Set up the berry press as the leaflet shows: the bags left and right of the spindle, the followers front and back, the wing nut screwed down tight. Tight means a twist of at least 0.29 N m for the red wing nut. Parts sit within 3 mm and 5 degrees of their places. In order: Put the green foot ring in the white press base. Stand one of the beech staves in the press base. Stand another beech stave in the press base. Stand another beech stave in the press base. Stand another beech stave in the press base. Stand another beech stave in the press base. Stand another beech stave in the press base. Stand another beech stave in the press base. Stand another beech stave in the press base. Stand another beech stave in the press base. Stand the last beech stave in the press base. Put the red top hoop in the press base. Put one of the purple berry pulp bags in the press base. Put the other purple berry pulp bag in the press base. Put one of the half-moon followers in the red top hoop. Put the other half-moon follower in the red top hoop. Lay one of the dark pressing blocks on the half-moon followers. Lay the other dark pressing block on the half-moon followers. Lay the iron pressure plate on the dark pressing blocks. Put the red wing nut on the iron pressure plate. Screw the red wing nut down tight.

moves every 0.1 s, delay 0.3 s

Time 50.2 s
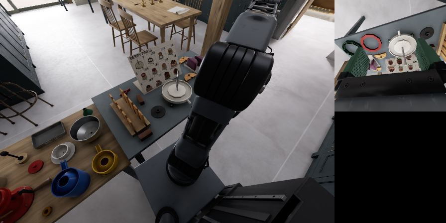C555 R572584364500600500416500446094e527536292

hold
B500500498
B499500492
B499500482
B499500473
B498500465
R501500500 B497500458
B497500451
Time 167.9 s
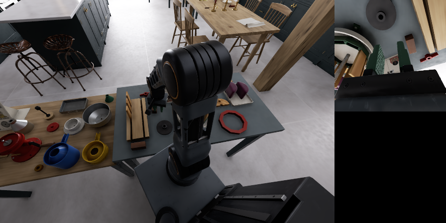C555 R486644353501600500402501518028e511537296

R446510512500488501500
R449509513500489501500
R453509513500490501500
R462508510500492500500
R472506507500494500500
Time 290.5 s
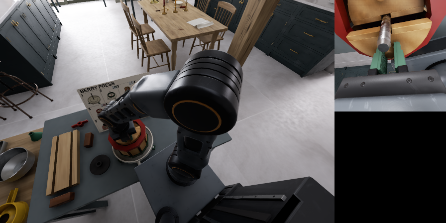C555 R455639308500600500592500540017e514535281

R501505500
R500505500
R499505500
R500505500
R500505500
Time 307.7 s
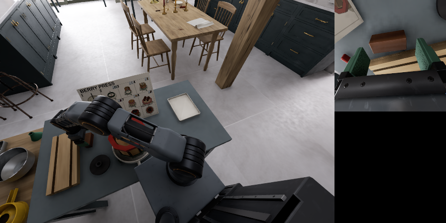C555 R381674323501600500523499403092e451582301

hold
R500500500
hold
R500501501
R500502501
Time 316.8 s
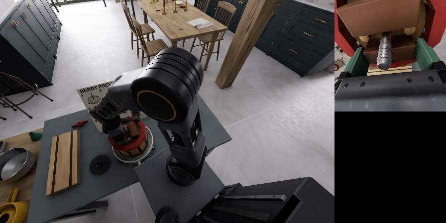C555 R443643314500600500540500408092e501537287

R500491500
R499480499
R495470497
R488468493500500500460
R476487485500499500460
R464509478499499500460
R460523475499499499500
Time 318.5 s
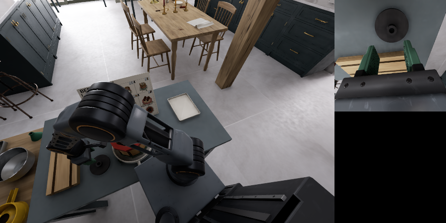C555 R406661290501600500542499409050e470552284

R499527499
R499516500
R500509500
R500504500
hold
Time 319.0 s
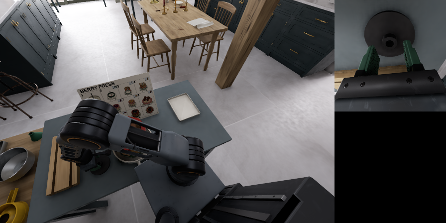C555 R404681288500600499542499409050e458565284

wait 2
R500501500
R501503501501500500500
R501505501
R501505500
R501505500
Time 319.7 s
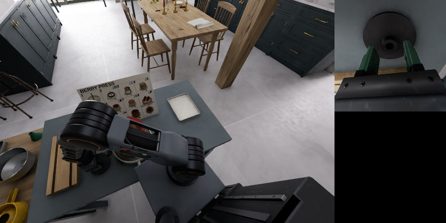C555 R404683288500600499542500409050e456566284

R501505501
R500505501
R500505500
R500505500
R500505500
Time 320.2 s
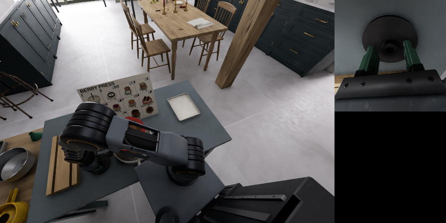C555 R405686289500600500542500409050e455568284

R500504500
hold
hold
R500500500500499500460
R500500500500499500460
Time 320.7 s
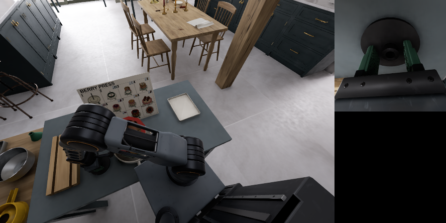C555 R404688289500600500542500409050e454570284

R500500500500500500460
hold
R500500500500500500460
R500500501500500500465
hold
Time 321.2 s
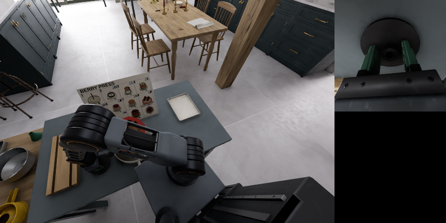C555 R404688289500600500543500410040e454570284

hold
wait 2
R501490500
R501479501
R501467501
R502457501
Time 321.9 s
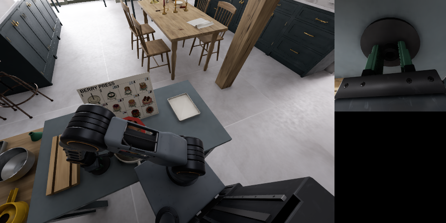C555 R405688289500600500543500410032e454570284

R502450501
R503448502
R506447505
R511449508
R516451510
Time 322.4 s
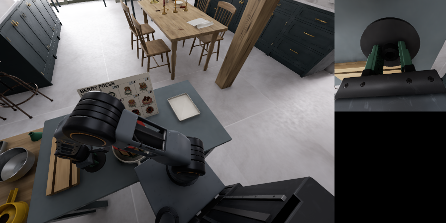C555 R406667289500600500543500410032e463559284

R520453513
R525456516
R530458519
R534463520
R536468522
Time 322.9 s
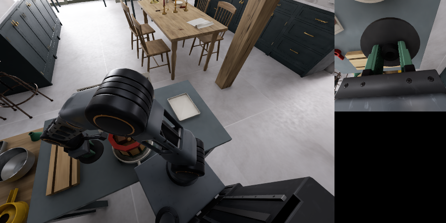C555 R414641295500600500543500410032e481545284

R539474524
R540479525500499500500
R539488524
R537495523
R530500519500500499500
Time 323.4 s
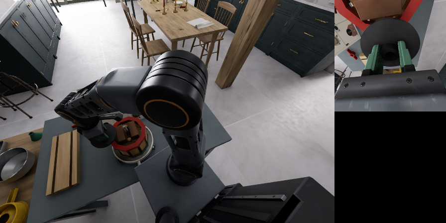C555 R433624306500600500543500410032e504537283

R522501514
R513501508
R507500505
R503499503
hold
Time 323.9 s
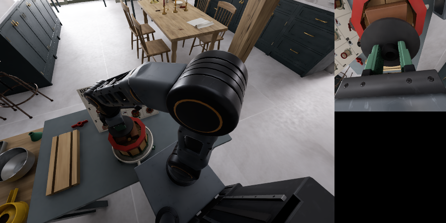C555 R449623316500600500544500410032e516535280

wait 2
R500499500
R500501500
R500503499
R500504500
R500504500
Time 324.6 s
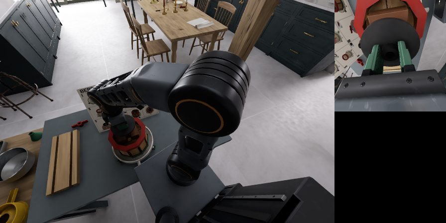C555 R451624317500600500544500410032e516535280

R501504500
R500504500
R500504500
R500504500
R500503499
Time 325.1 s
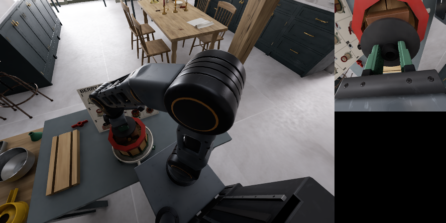C555 R451627317500600500544500410032e515535281

R500503499
R500504500
R501504500
R501503500
R500503500
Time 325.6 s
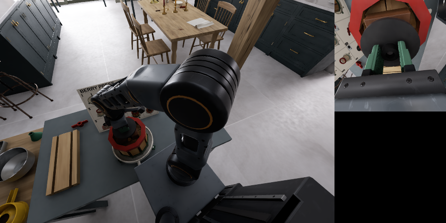C555 R450630317500600500544500410032e513535282

R500504500
R500504500
R500503500
R500503500
R500504500
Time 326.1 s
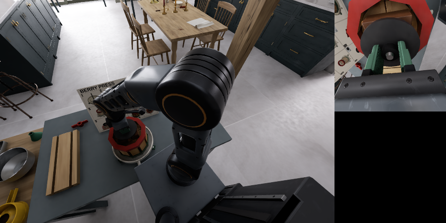C555 R451633317500600500544500410032e512535283

R500504500
R500503500
R501502500
hold
hold
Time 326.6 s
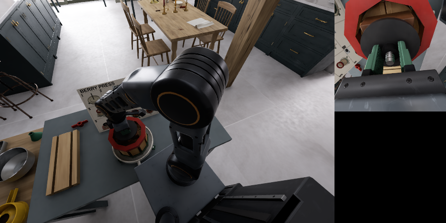C555 R450636317500600500544500410032e510536284

R500498500
hold
hold
hold
R500500500500500500514
R500500500500500500510
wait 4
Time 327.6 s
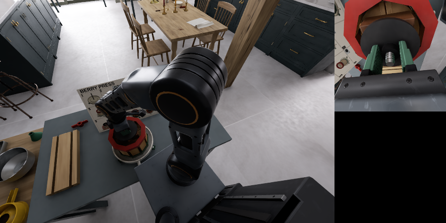C555 R450637317500600500544500410040e509536284

hold
hold
R501494500
R501487500
R501481500
R500479500
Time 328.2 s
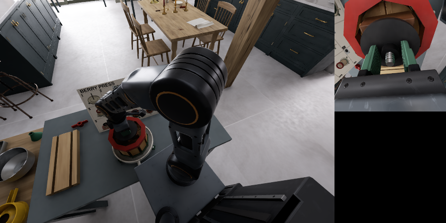C555 R450636317500600500544500410042e509536284

R500481500
R500486500
R500491501
R499495501
R500497500
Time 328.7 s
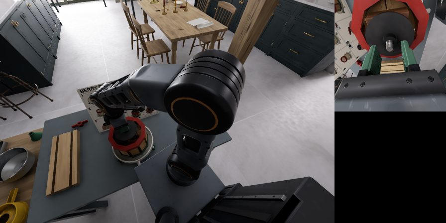C555 R451627317500600500544500410042e515535281

hold
R500500500
hold
B499500501
B493500508
B481500520
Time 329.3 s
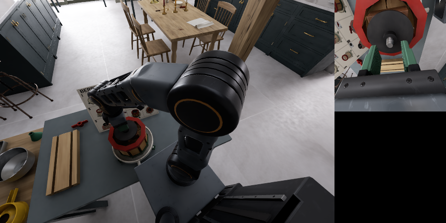C555 R451624317500600500544500410042e516535280

B467499535
R501499497 B455498548
B448497556
B442497561
B440496562
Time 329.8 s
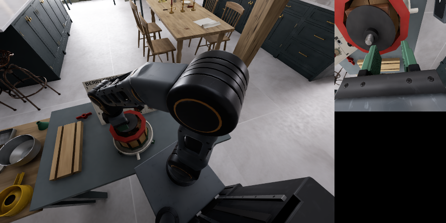C555 R451625317500600500544500410042e515535283

B441497561
B447497554
B455498545
B465499534
B478499521
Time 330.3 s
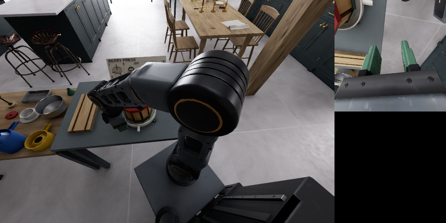C555 R450624317500600500544500410042e514535284

B492500510
R499501503 B499500509
B500500520
B500500536
B501500550
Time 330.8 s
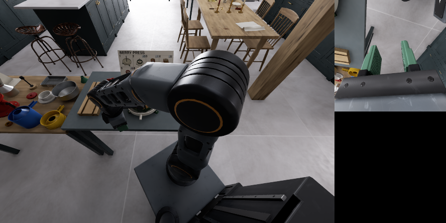C555 R450624317500600500544500410042e516535280

R499500500 B501500559
B500500567
B500500571
B500500573
R500500500 B500500572
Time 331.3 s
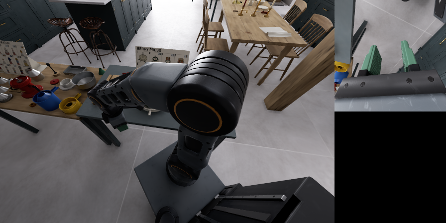C555 R450625317500600500544500410042e516535281

B500500567
B500500561
B500500551
B500500540
B500500525
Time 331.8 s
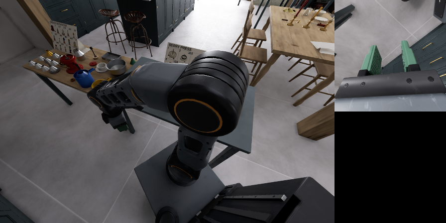C555 R450624317500600500544500410042e516535281

R501500501 B500500512
B504500502
R500500501 B511500499
B521500499
B530500499
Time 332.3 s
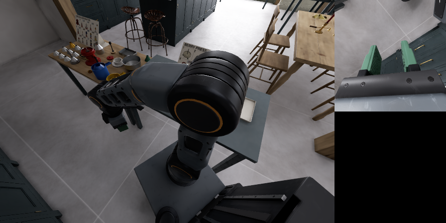C555 R451624317500600500544500410042e516535280

B539500500
B546500500
B553500500
B559500500
B563500501
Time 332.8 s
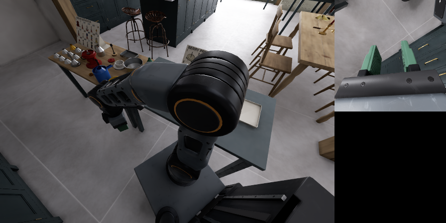C555 R450624317500600500544500410042e517535279

B566500501
B567500500
B568500500
B567500500
B565500500
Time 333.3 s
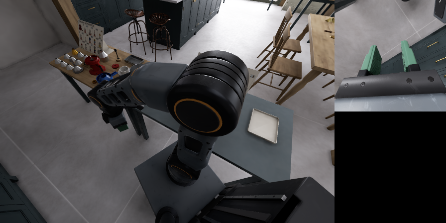C555 R450624317500600500544500410042e518535277

B561500500
B555500500
B549500500
B542500500
B534500500
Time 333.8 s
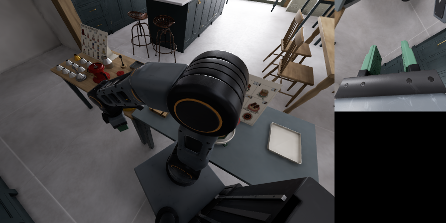C555 R451625317500600500544500410042e518535278

B525500500
B516500500
hold
B500500491
B499500475
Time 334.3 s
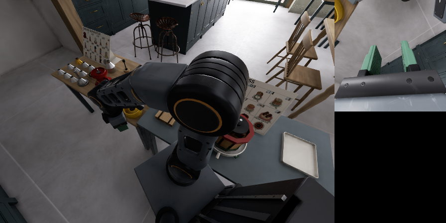C555 R451625317500600500544500410042e516535280

B500500457
R500500502 B500500444
R501500501 B500500436
B500500435
B500500439
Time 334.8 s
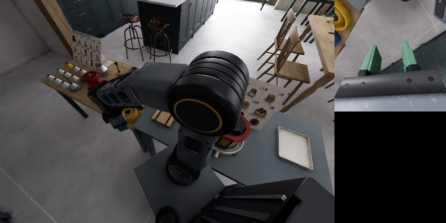C555 R451625317500600500544500410042e516535280

B500500448
B500500461
B500500478
R500500499
hold
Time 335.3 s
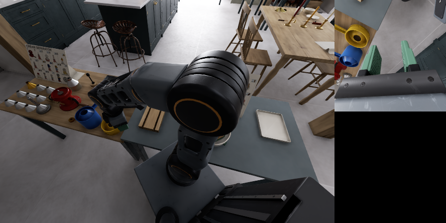C555 R451625317500600500544500410042e515535280

hold
hold
hold
R503503506500506500508
R507506514500513500500
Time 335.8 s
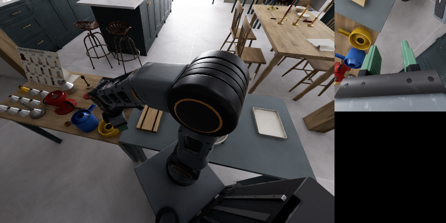C555 R451625317500600500544500410042e516535280

R511509521500520500500
R514511526500525500500
R516513531500529500500
R517515534500532500500
R517516535501533500500
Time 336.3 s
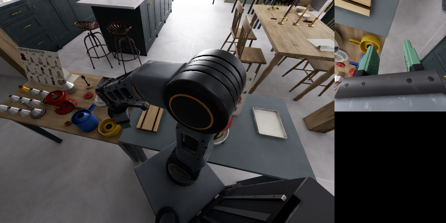C555 R454628324500600500521500402050e515535282

R518516536501533500500
R518515536500533500500
R517515536500534499500
R517515536501534499500
R517515536501533500500
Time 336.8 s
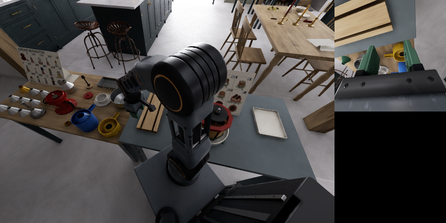C555 R464636343499600500462499408050e509536290

R518515535501533500500
R517515536501533500500
R517516536500533500500
R517516536500533500500
R517515535501533499500
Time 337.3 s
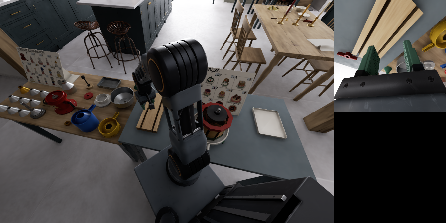C555 R474644362500600500414500449050e505540303

R517515535501533499500
R517515535501533500500
R517515535500533500500
R517515535500534500500
R516515535501533500500
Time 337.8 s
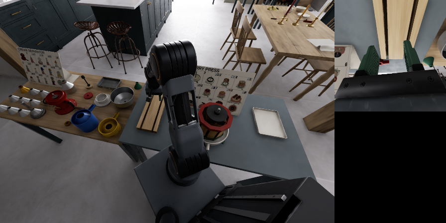C555 R483653382500600500401500510050e504548319

R517516536501533500500
R517516536500532500500
R517515535500532500500
R518515535501533500500
R518515535501533499500
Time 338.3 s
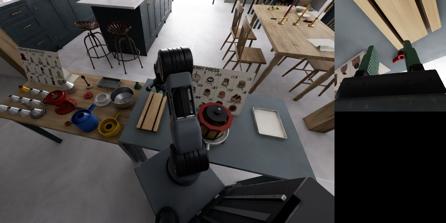C555 R493662401500600500426500568050e507559334

R517515535501532499500
R516517533501531500500
R514520529500528500500
R510522521500519500500
R505520512501510500500
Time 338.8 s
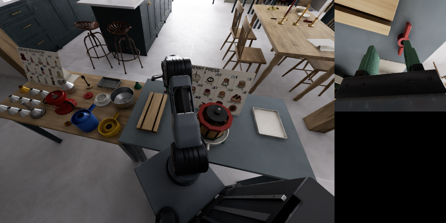C555 R503670420500600500480500598050e511575347

R502514505501505500500
R501509502
R500504501500501500500
hold
hold
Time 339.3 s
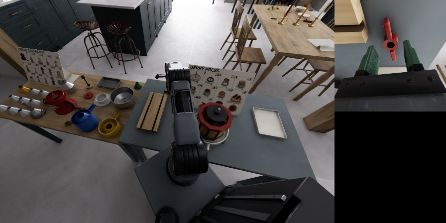C555 R507680428500600500507500600050e513590353

hold
R500501500
R500503500
R501505500
R501506500
R501505500
R501505500
